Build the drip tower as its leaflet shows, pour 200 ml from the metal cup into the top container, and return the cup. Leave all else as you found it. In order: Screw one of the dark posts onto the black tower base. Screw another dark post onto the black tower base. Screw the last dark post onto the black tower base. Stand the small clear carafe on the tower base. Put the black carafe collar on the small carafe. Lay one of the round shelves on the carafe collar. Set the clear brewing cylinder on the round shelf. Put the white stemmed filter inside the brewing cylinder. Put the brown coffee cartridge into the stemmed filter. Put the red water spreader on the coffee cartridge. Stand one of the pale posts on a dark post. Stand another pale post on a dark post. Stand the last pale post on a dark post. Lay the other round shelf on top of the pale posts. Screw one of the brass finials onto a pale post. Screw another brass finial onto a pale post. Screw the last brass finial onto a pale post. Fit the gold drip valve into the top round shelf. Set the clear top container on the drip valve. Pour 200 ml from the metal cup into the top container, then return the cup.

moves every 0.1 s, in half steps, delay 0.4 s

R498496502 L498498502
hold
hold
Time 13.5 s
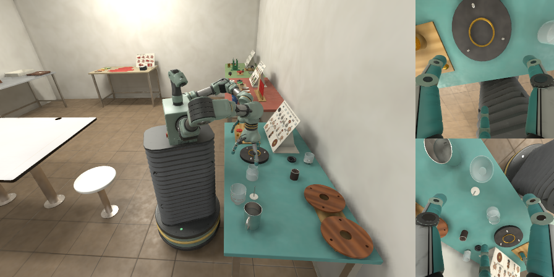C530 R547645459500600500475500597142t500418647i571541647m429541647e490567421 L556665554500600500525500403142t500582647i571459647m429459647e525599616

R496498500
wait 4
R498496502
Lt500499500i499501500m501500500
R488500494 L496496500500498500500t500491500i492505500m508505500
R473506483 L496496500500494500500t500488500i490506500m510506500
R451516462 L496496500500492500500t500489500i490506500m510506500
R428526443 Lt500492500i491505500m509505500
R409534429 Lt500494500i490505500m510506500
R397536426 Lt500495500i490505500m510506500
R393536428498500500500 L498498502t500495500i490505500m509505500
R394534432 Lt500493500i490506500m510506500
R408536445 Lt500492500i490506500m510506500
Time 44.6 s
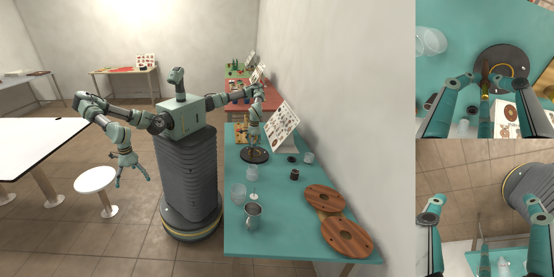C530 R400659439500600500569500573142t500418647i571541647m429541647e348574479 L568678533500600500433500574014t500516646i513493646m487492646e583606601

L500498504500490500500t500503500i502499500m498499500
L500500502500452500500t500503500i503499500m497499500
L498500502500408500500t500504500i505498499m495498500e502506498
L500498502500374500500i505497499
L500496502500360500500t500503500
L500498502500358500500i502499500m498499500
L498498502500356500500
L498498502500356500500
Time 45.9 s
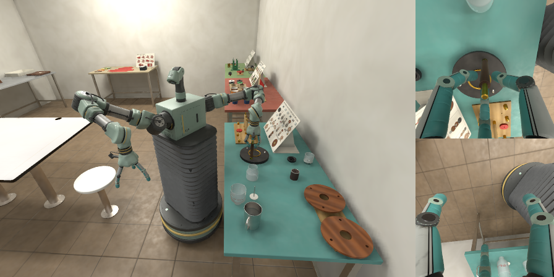C530 R400659440500600500569500573142t500418647i571541647m429541647e348574479 L568678534500600500404500471030t500523646i520489646m481489646e584610601

L498498502498356500500
L500498502498356500500e500516498
L500498502500356500500
L500498502500358500500
L498498502500358500500
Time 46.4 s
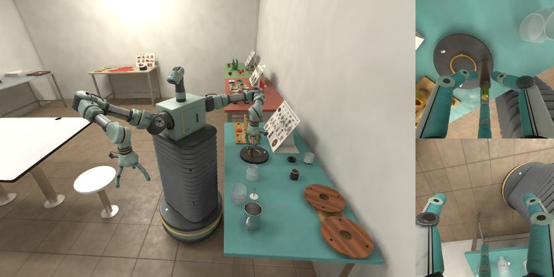C530 R400659440500600500569500573142t500418647i571541647m429541647e348574479 L568678533500600500476500403030t500523646i520489646m480489646e585615602

L498498502500358500500
L498498502500356500500
L500498502500356500500
L500498502500356500500
L500498502500356500500
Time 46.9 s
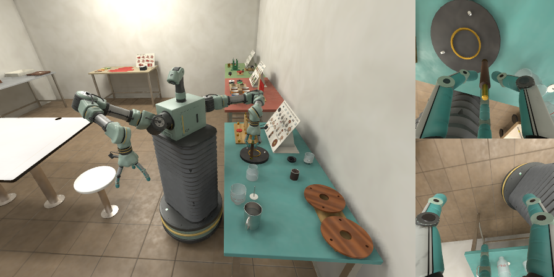C530 R400659440500600500569500573142t500418647i571541647m429541647e348574479 L568678533500600500578500438030t500523646i520489646m480489646e585619602

L498498500500356500500
L498498500500358500500
L498498502500358500500
L500498502500364500500t500497500i497501500m503502500
L500498502500402500500t500496500m504502500
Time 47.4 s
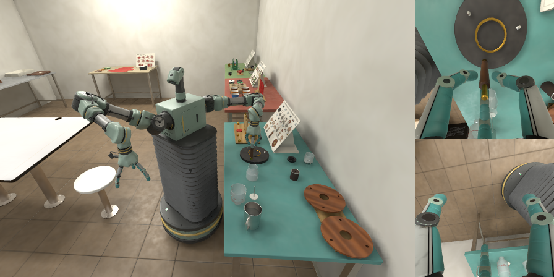C530 R400659440500600500569500573142t500418647i571541647m429541647e348574479 L568678534500600500597500526030t500523646i520489646m480489646e585625602

L500498502500446500500i497502500m504502500
Lt500496500i497502500m504502500
Lt500496500i497502500m504502500
Li497502500m504502500
Lt500496500i496502500m502501500
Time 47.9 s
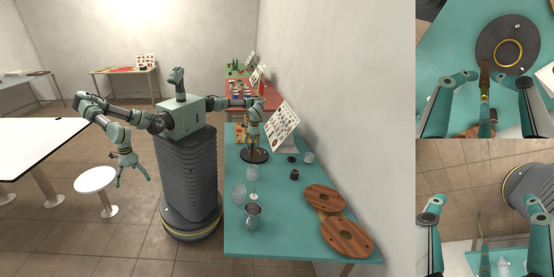C530 R400659440500600500569500573142t500418647i571541647m429541647e348574479 L568678534500600500529500596028t500522646i519489646m481489646e585631601

Lt500501501i499500501m499500500
Lt500495498i493503497m508505496
L498500502500524500500t500491495i488507493m514508492
L498500500500568500500t500489494i486508492m516509491
L498498500500610500500i488507493
L498498502500634500500i488507493
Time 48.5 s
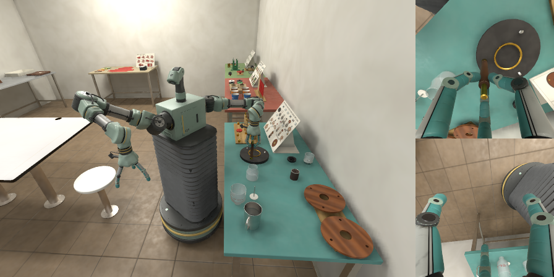C530 R400659440500600500569500573142t500418647i571541647m429541647e348574479 L568678533500600500514500599018t500516647i515491647m485491647e585631601

L498498502500642500500t500490495i487508492
L498498502500644500500t500488494i485509491m517509490
L498498502500644500500t500487493i484510490m520510488
L498498502500644500500t500486492i483510489
Re502498496 L498496502500644500500e500468502
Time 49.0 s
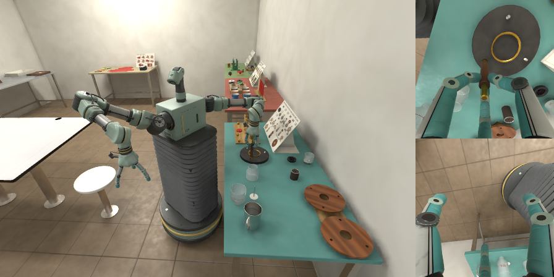C530 R400659440500600500569500573142t500418647i571541647m429541647e348574479 L568678533500600500560500580015t500515646i514492646m487493646e585628601

L498496502500644500500t500486493
L498496502500642500500
L500498504500642500500
L500498504500644500500
L500496502500644500500
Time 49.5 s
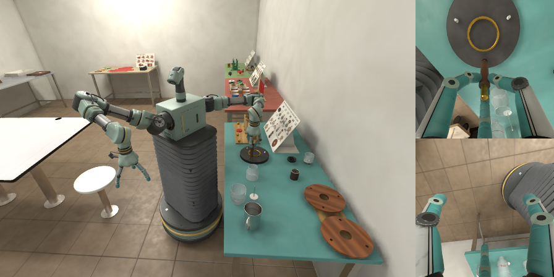C530 R400659440500600500569500573142t500418647i571541647m429541647e348574479 L568679533500600500599500489014t500515645i514493645m487493646e585622601

L500496502500644500500
L500498502500644500500
L500496502500644500500
L500496502500644500500
L500498502500642500500
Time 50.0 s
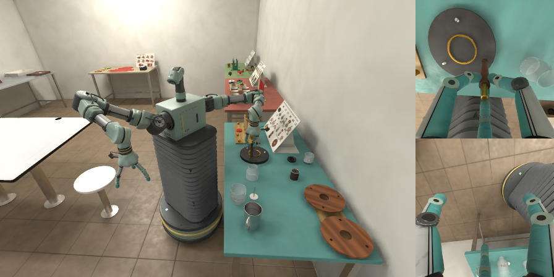C530 R400659440500600500569500573142t500418647i571541647m429541647e348574479 L568679533500600500541500409014t500515646i514493645m487493646e585617602

L500498502500642500500e498472498
L500498502500644500500
L500496502500644500500
L500496502500644500500
L500498502498644500500
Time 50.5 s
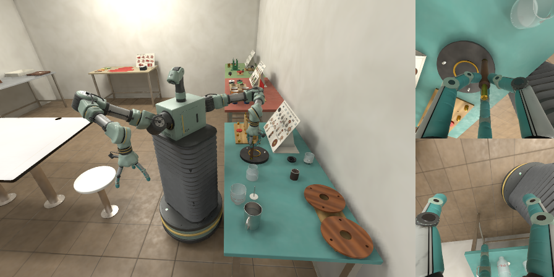C530 R400659440500600500569500573142t500418647i571541647m429541647e348574479 L568679533500600500442500418014t500515646i514493645m487493646e584613601

L500498502498644500500
L500498502500644500500
L500496502500618500500
L500496502500574500500
hold
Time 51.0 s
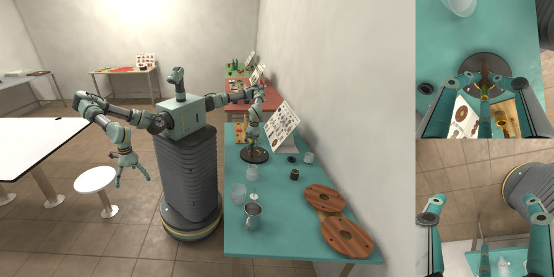C530 R400659440500600500569500573142t500418647i571541647m429541647e348574479 L568679533500600500400500508014t500515646i514493645m487493646e584608601

L498498502500510500500t500490496i489507494m514506493
hold
hold
Lt500493496i491506495m511505494
L500498500500498500500t500498499i497502499m504502499
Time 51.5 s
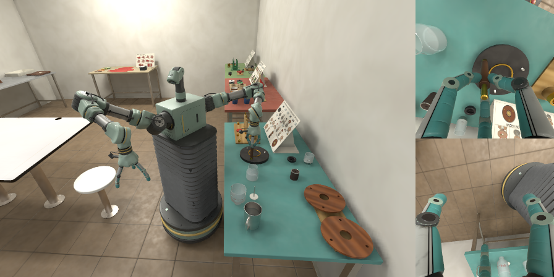C530 R400659440500600500569500573142t500418647i571541647m429541647e348574479 L568679533500600500431500572014t500515646i514493645m487493646e583605601

Lt500501500i501500500m499500500
L500498502500490500500t500502500i502499500m498499500
L498498502500452500500t500503500i503498500m497498500
L500498502500408500500t500504500i503498500m497498500
L498498502500374500500t500505500i504497500m496497500
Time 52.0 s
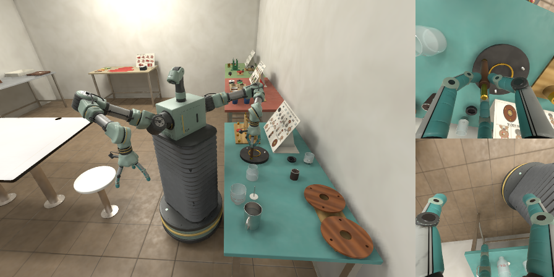C530 R400659440500600500569500573142t500418647i571541647m429541647e348574479 L568679533500600500432500574015t500515646i514492646m487492646e583605601

L500498502498362500500i502498500
L498498502500358500500i502498500e502514502
L500498502500358500500
L498498502500358500500
L500498502500358500500m499500500
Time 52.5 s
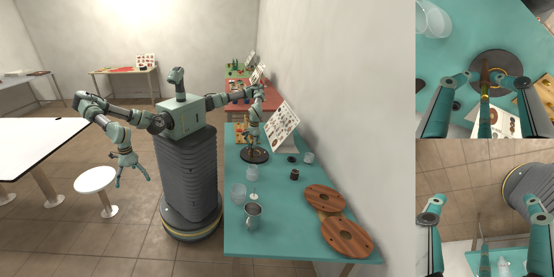C530 R400659440500600500569500573142t500418647i571541647m429541647e348574479 L568678533500600500408500540024t500520646i518490646m483490647e584607601

L500498502500358498500
L500498502500356500500
L498498502500356500500
L498498502500356500500
L498498502500358500500
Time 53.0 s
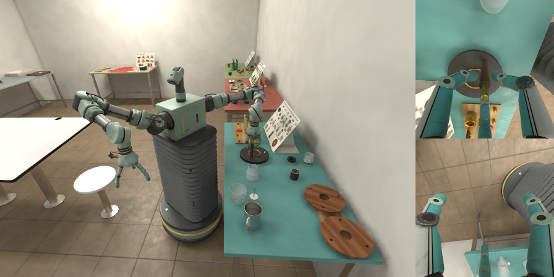C530 R400659440500600500569500573142t500418647i571541647m429541647e348574479 L568679533500600500418500443029t500522646i520488646m481489647e584611601

L500498502500358500500
L500498502500358498500
L500498502500356500500
L498498502500356500500e502520500
L498498502500356500500
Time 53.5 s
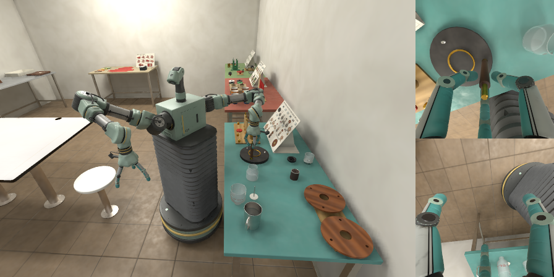C530 R400659440500600500569500573142t500418647i571541647m429541647e348574479 L568679533500600500508500400030t500522646i520488646m480489647e585616602

L500498502500358500500
L500500500500358500500
L500498502500358500500
L498498502500358500500
L498498502500358500500
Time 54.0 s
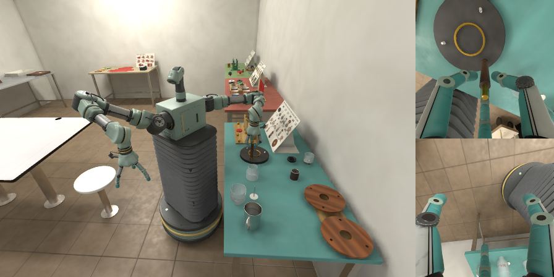C530 R400659440500600500569500573142t500418647i571541647m429541647e348574479 L568678533500600500590500456030t500522646i520488646m480489647e585620602

L498498502500356500500
L500498502500356500500
L500498502500364500500t500497500i497502500m504502500e500520496
L500498502500402500500t500496500
Lm505502500
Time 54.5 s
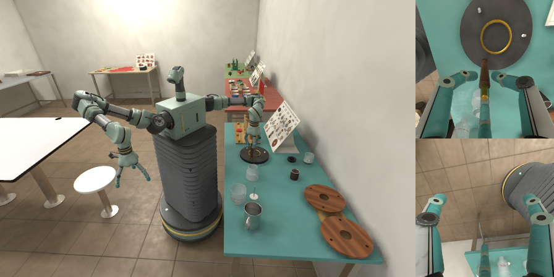C530 R400659440500600500569500573142t500418647i571541647m429541647e348573478 L568679533500600500584500554030t500522646i520488646m480489647e585626601

L498496502500482500500t500496501i497502501m505502500
Lt500496501i497502501m505503500
Lt500496500i496502500m504503500
Lt500494500i495503500m500501500
Lt500498499i498501499m502501499
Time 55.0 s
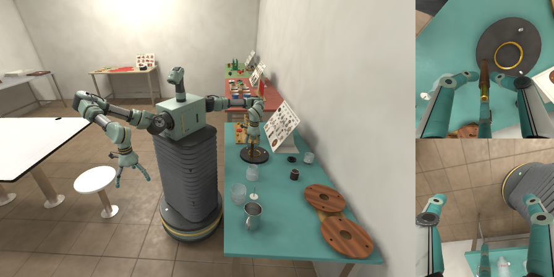C530 R400659440500600500569500573142t500418647i571541647m429541647e348574479 L568679533500600500517500599023t500519646i518490646m483490647e585630601

Lt500493497i491505496m510506495
L500500500500524500500t500489494i486508492m516509491
L498500500500568500500t500487493i485509491m517510490
L498498500500610500500t500488494
L498498502500634500500m516508491
L498498502500642500500t500486493i485510491m518509490
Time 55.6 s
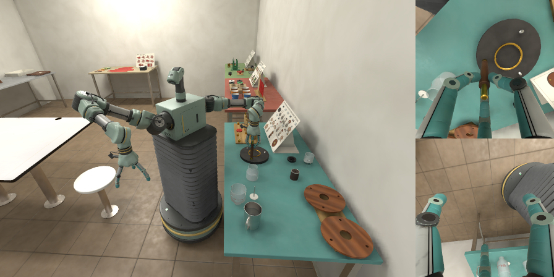C530 R400659440500600500569500573142t500418647i571541647m429541647e348574479 L568678533500600500515500599016t500516647i514492647m486492647e585630601

L498498502500644500500t500485492i483511489m520510488
L498498502500644500500t500483491i481512487m522511486
L498498502500644500500i481512488
L498496502500644500500m521511487
L498496502500644500500
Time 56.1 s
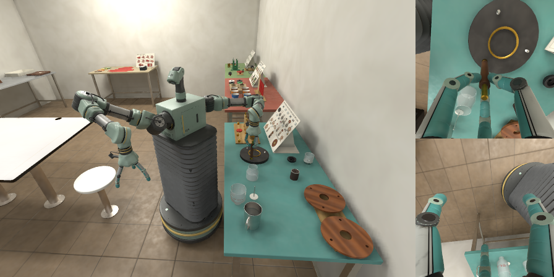C530 R400659440500600500569500573142t500418647i571541647m429541647e348574479 L568679533500600500576500565014t500515647i513492646m487493647e585626601

L498498502500644500500
L498498502500644500500
L498498502500644500500
L500498502500644500500
L500498502500644500500
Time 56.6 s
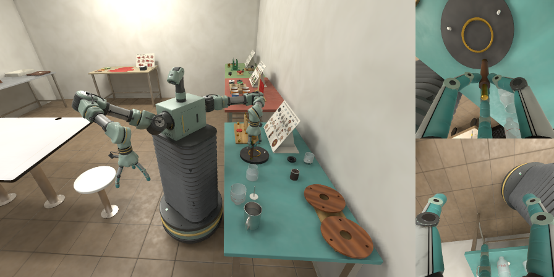C530 R400659440500600500569500573142t500418647i571541647m429541647e348574479 L568679533500600500595500468014t500515647i513492646m487493646e585621601

L500498502500644500500
L500498502500644500500
L498498502500644500500e498472498
L500498502500644500500
L500498502500644500500i482513488m522510487
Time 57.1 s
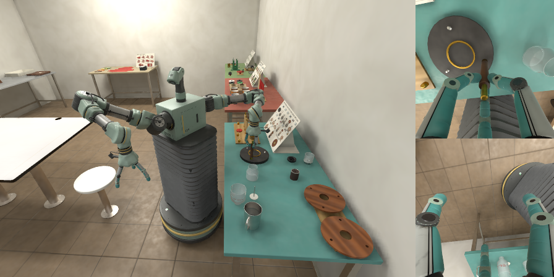C530 R400659440500600500569500573142t500418647i571541647m429541647e348574479 L568679533500600500520500402014t500515647i513492646m487493646e585616601

L500498502500644500500
L500498502500644500500
L500498502500644500500
L500498502500644500500
L500498502500644500500
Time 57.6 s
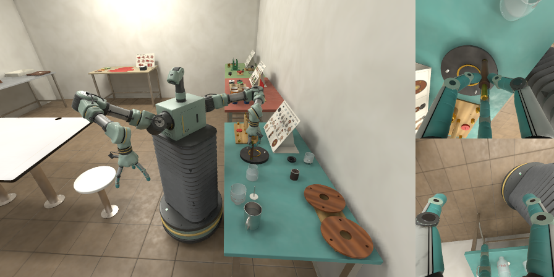C530 R400659440500600500569500573142t500418647i571541647m429541647e348574479 L568679533500600500433500426014t500514646i513492646m487493646e584611601

L500498502500644500500
L500498502500620500500
L498498502500576500500
hold
Lt500488494i487510492m515507492
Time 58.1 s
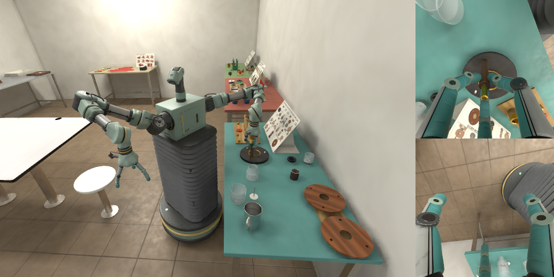C530 R400659440500600500569500573142t500418647i571541647m429541647e348574479 L568679533500600500402500520014t500514646i513492646m487493646e584607601

hold
hold
Lt500494497i493505496m508504496
L500498500500498500500t500499500i499500500m501500500
Lt500501500i501499500m499499500
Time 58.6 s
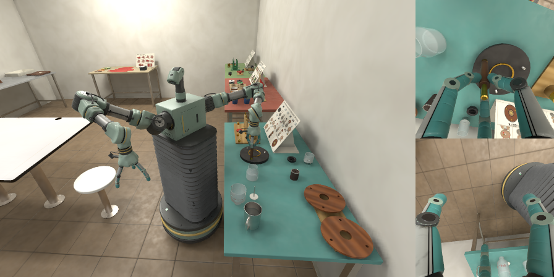C530 R400659440500600500569500573142t500418647i571541647m429541647e348574479 L568679533500600500434500575014t500515646i513492646m487493646e583605600

L500498500500490500500t500503500i502499500m498499500
L500498502500456500500t500504499i503499499m497498499
L500498502500414500500t500506500i506497500m495497500e502508502
L498498502500382500500t500505500i504498500m495497500
L498498502498368500500
L498498502498366500500
L500498504500364500500
